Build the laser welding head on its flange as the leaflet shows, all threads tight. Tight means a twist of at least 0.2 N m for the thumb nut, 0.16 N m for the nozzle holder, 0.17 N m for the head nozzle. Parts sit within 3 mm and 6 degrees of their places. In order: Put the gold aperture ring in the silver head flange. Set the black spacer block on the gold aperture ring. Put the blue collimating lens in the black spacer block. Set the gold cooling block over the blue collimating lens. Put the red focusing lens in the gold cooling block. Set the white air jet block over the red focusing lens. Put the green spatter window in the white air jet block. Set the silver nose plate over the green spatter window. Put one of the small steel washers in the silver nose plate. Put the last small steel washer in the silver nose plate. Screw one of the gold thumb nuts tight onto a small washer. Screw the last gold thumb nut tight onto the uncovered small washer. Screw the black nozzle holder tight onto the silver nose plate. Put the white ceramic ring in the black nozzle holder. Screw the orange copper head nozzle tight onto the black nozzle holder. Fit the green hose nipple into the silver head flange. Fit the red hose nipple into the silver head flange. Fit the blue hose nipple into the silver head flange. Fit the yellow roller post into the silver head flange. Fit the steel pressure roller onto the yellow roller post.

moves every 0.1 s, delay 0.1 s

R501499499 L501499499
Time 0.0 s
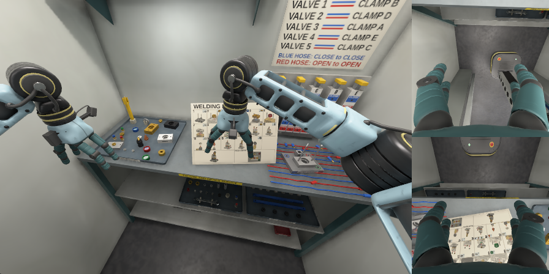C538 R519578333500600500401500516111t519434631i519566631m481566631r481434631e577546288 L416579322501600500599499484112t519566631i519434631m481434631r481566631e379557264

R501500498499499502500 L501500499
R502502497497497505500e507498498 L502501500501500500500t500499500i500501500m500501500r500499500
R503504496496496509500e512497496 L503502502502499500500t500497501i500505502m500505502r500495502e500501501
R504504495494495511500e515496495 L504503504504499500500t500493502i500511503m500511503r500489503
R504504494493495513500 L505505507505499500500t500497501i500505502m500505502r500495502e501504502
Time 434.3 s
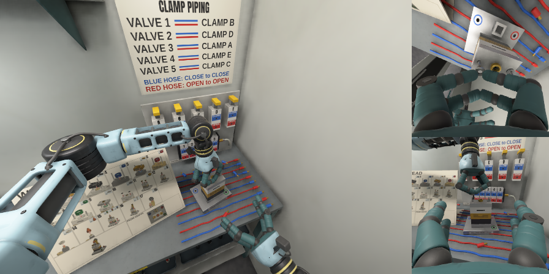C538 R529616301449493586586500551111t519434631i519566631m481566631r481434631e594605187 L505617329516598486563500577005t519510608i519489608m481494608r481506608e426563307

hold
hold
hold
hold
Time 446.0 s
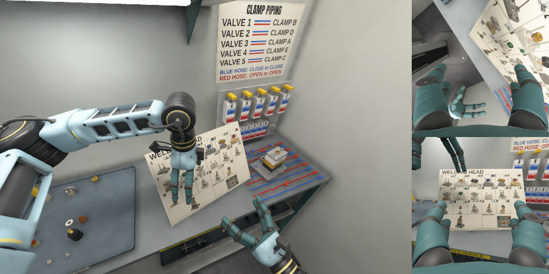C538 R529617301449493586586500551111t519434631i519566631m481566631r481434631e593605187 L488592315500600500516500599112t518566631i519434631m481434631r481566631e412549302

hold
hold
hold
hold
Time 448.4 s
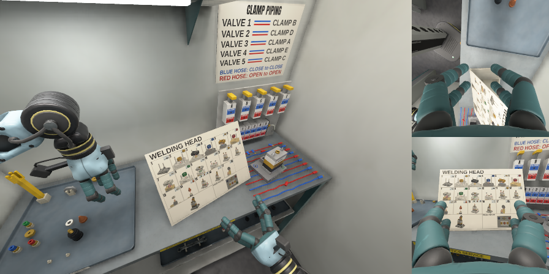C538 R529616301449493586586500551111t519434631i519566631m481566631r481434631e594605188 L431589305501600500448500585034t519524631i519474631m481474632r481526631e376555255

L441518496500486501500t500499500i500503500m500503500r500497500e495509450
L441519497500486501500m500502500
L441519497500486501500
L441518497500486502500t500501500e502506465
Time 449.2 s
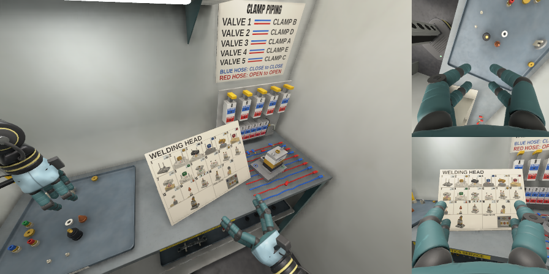C538 R529615301449493586586500551111t519434631i519566631m481566631r481434631e594605188 L392601304500600500424500565031t519523631i519476631m481476631r481523631e376557230

Re500496501 L444524497500486501500
L445526497500486501500e502505491
Re500497500 L446527498500486502500
L446527499500486502500e500504500
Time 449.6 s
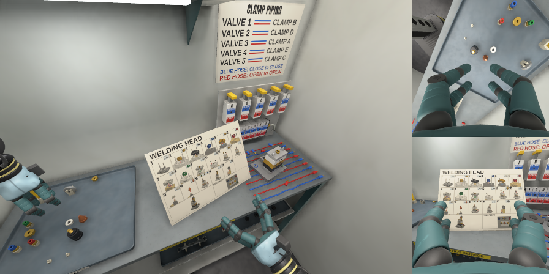C538 R529616301449493586586500551111t519434631i519566631m481566631r481434631e594605188 L377608303501600500416501554031t519523631i519476631m481476631r481523631e377557227

Re499497500 L446526499500486502500
L446527499500486501500e499503507
L446526499500486501500
L445527498500486501500
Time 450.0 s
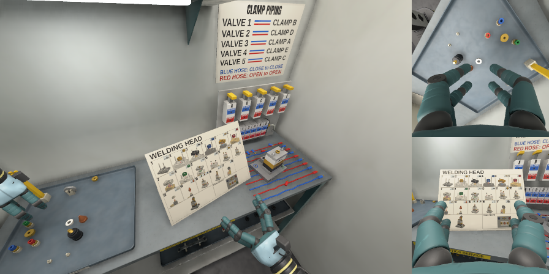C538 R529616301449493586586500551111t519434631i519566631m481566631r481434631e594605188 L358618303501600499408501539031t519523631i519476631m481476631r481523631e376558229

L445527498500487502500
L452530499501489502500
L461533500501491502500
L474536501
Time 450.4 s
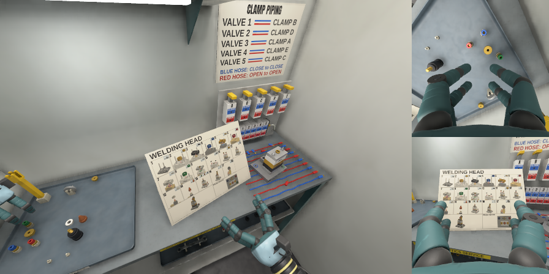C538 R529616301449493586586500551111t519434631i519566631m481566631r481434631e594605188 L345626303501600499404501529031t519523631i519476631m481476631r481523631e376558235

L484537501
L492532500
L496525500500499502500
hold
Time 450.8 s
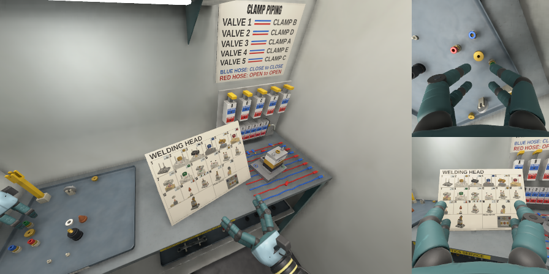C538 R529616301449493586586500551111t519434631i519566631m481566631r481434631e594605188 L340636303500600499404500526031t519523631i519476631m481476631r481523631e375558239

L500507500e500504502
Re500499500
Le500503500
hold
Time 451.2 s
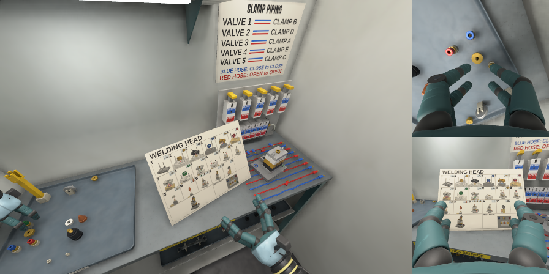C538 R529616301449493586586500551111t519434631i519566631m481566631r481434631e594605188 L340638304499600499403499526031t519523631i519476631m481476631r481523631e375558240

hold
hold
L501500499
L502502498
L503504498
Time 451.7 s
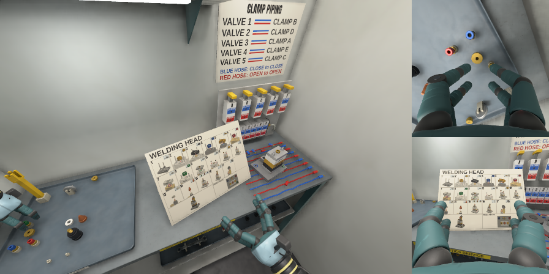C538 R529615301449493586586500551111t519434631i519566631m481566631r481434631e594605188 L340638304499600499403499526031t519523631i519476631m481476631r481523631e375559240

L504505497500499500500
L504506497
L504507497501499500500
L504508497
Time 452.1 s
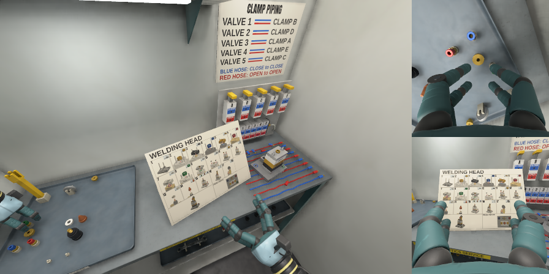C538 R529615301449493586586500551111t519434631i519566631m481566631r481434631e594605188 L341640303499600499403499525031t519523631i519476631m481476631r481523631e375559239

L503508498
L502508499
L501507500
L501506500
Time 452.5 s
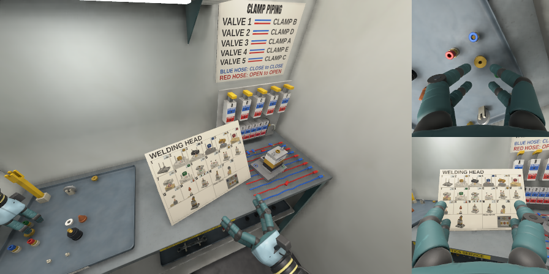C538 R529615301449493586586500551111t519434631i519566631m481566631r481434631e594605188 L342643302499600500403499525031t519523631i519476631m481476631r481523631e375559240

L501504500
hold
hold
L501500499
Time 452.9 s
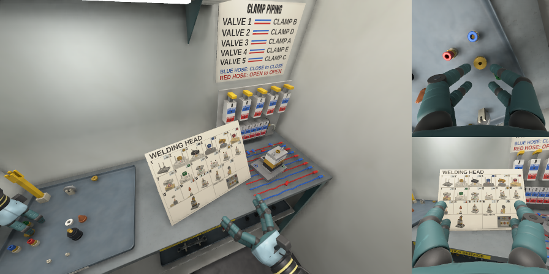C538 R529615301449493586586500551111t519434631i519566631m481566631r481434631e594605188 L342644303499600500403499525031t519523631i519476631m481476631r481523631e375559240

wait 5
L501499500
L502498500
hold
L502499500
hold
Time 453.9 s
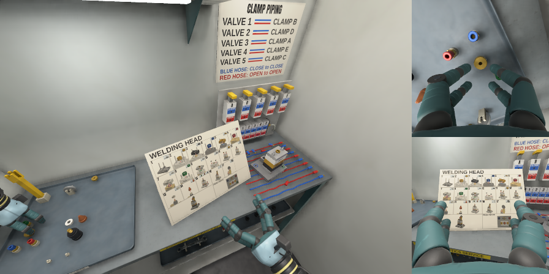C538 R529615301449493586586500551111t519434631i519566631m481566631r481434631e594605188 L342644303499600500403499525031t519523631i519476631m481476631r481523631e375559240

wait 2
L501500499
L501501499
L501502499
L500503499
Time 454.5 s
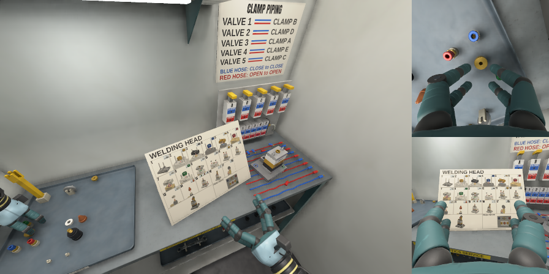C538 R529615301449493586586500551111t519434631i519566631m481566631r481434631e594605188 L342645303499600500403499525031t519523631i519476631m481476631r481523631e375559240

L500504499
L500504499
L501504499
L501504499
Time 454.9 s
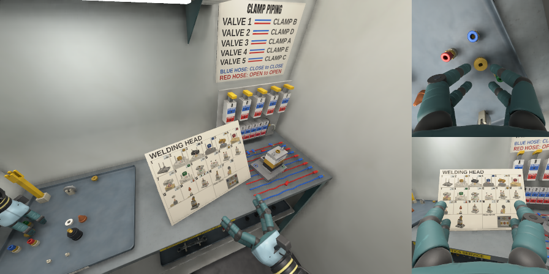C538 R529615301449493586586500551111t519434631i519566631m481566631r481434631e594605188 L342646303499600500403499525031t519523631i519476631m481476631r481523631e375559241

L501505499
L500505499
L500505499
L501505499
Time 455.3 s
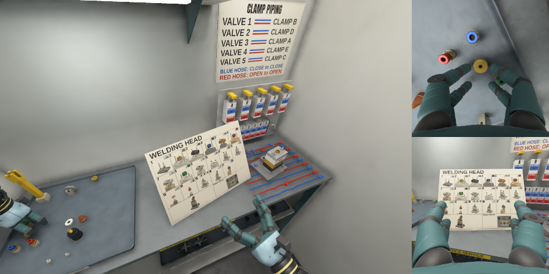C538 R529615301449493586586500551111t519434631i519566631m481566631r481434631e594605188 L342648302499600500403499525031t519523631i519476631m481476631r481523631e375559242

L501505500
L501504500
hold
L501501500
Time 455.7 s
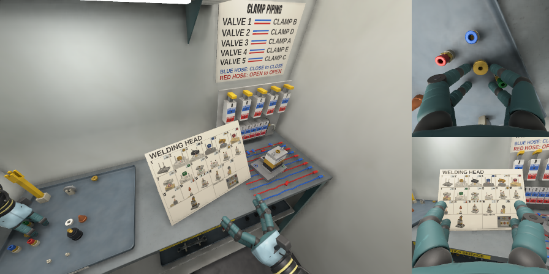C538 R529615301449493586586500551111t519434631i519566631m481566631r481434631e594605188 L342650302499600500403499525031t519523631i519476631m481476631r481523631e375559243

hold
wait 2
L501499499t500498500i500504499m500503499r500496499
Lt500493498i500511497m500511497r500489497
Lt500498500i500505499m500504499r500495499
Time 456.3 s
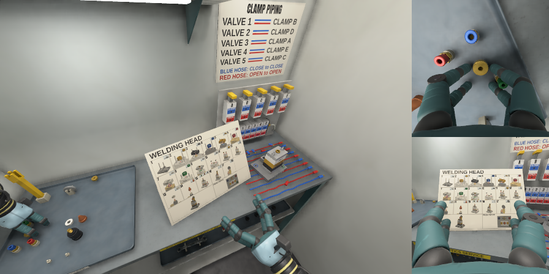C538 R529615301449493586586500551111t519434631i519566631m481566631r481434631e594605188 L342650303499600500403499525028t519522631i519478631m481478631r481522631e375559243

Lt500493498i500512497m500511497r500488497
Lt500488496i500518493m500516494r500484494
Lt500486495i500520492m500518493r500482492
Lt500485495i500521492m500514495r500486494
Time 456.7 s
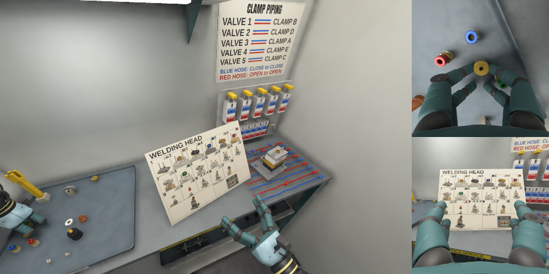C538 R529615301449493586586500551111t519434631i519566631m481566631r481434631e594605188 L342650302499600500403499525020t519519630i519483630m481493626r481506626e375559243

Li500521491r500491496
hold
Li500522490
hold
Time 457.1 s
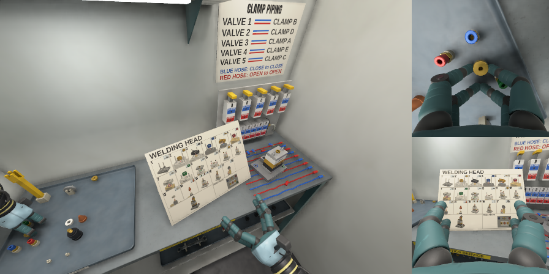C538 R529615301449493586586500551111t519434631i519566631m481566631r481434631e594605188 L342650302499600500403499525019t519518630i519483630m481494627r481506627e375559243

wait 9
L501497499
L501496499
L500493499
L500491499
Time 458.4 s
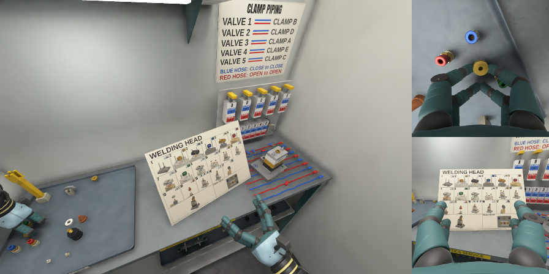C538 R529615301449493586586500551111t519434631i519566631m481566631r481434631e594605188 L342649302499600500403499525019t519518630i519483630m481494627r481506627e375559242

L500488499
L501486499
L501485499
L501484498
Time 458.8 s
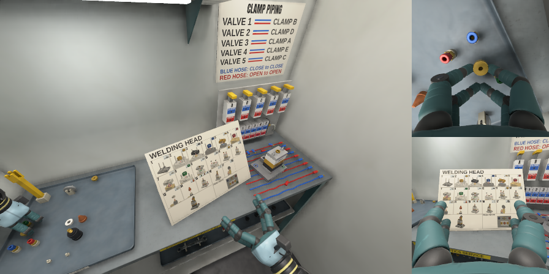C538 R529615301449493586586500551111t519434631i519566631m481566631r481434631e594605188 L342645302499600500403499525019t519518630i519483630m481494627r481506627e375559240

L501484498e500502493
L501484499
L501484500
L501484499
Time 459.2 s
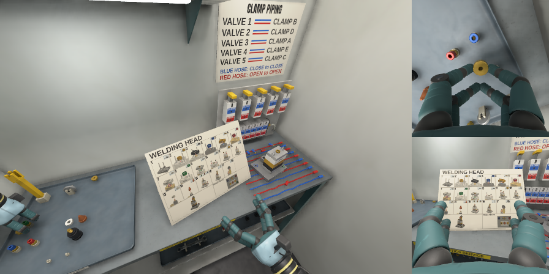C538 R529615301449493586586500551111t519434631i519566631m481566631r481434631e594605188 L342640302499600500403499525019t519518630i519483630m481494627r481506627e375559238

L502486499
L501488500
L501491500
L500493500
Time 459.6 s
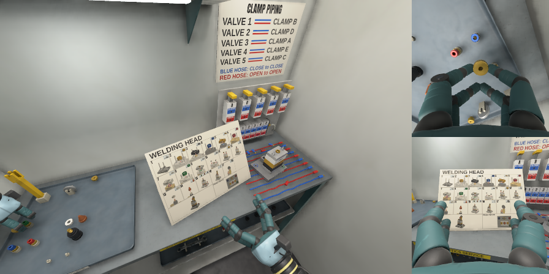C538 R529615301449493586586500551111t519434631i519566631m481566631r481434631e594605188 L342637302499600500403499525019t519518630i519483630m481494627r481506627e375558237

hold
hold
hold
hold
Re499495501 L504497499e500494501
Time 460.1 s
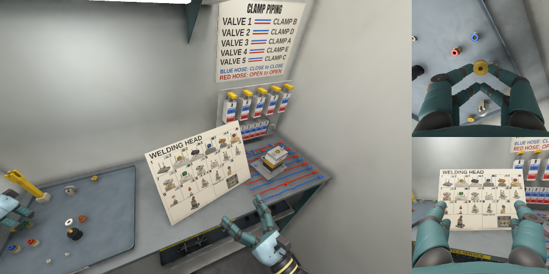C538 R529615301449493586586500551111t519434631i519566631m481566631r481434631e595605188 L342636302499600500403499525019t519518630i519483630m481494627r481506627e375558237

L507496499
L512493500
L516491500
L520487500
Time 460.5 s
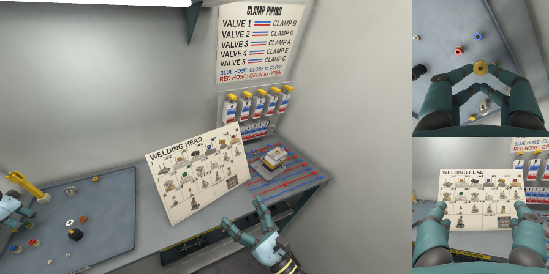C538 R529617301449493586586500551111t519434631i519566631m481566631r481434631e594605188 L344636302499600500403499525019t519518630i519483630m481494627r481506627e376558235

L523485500
L526484498
L529483498
L530482497499500499500
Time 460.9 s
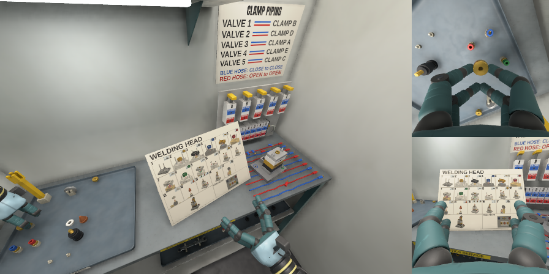C538 R529617301449493586586500551111t519434631i519566631m481566631r481434631e594605188 L353631302499600500403498525019t519518630i519483630m481494627r481506627e376557231

L530481498
L530482498e502500490
L530483499
L530483498500501499500
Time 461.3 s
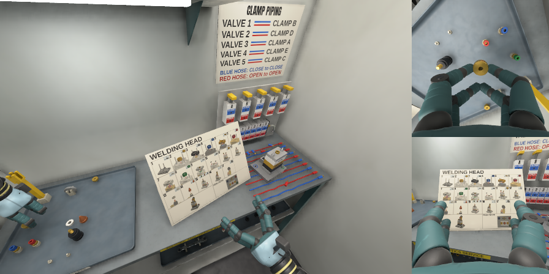C538 R529616301449493586586500551111t519434631i519566631m481566631r481434631e594605188 L361625302499600500403499525019t519518630i519483630m481494627r481506627e377555228

L530482498
L530483498
L530483498
L530483498e501501497
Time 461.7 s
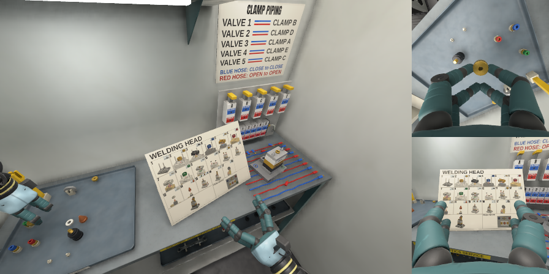C538 R529616301449493586586500551111t519434631i519566631m481566631r481434631e594605188 L371619301499600500403499526019t519518630i519483630m481494627r481506627e377554225

L531482499499501500500
L532482499
L532482498
L532483498
